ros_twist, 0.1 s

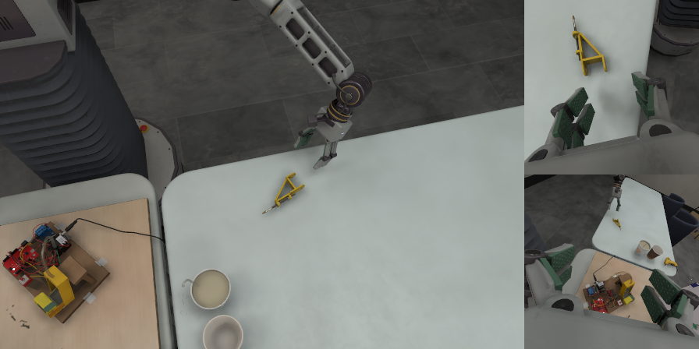R 509 -44 363, -3 81 -59, 100 7 4, 112. L 420 741 51, 16 -42 -89, -91 -41 3, 74. Camera 945 478 1010, -45 10 -89, 22 98 0

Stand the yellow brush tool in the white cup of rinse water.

right_twist: {linear: {x: 0.000, y: 0.000, z: 0.000}, angular: {x: 0.00, y: 0.00, z: 0.00}}
right_gripper: {position: 0.112}
left_twist: {linear: {x: 0.042, y: -0.034, z: 0.009}, angular: {x: 0.02, y: -0.07, z: -0.07}}
left_gripper: {position: 0.074}
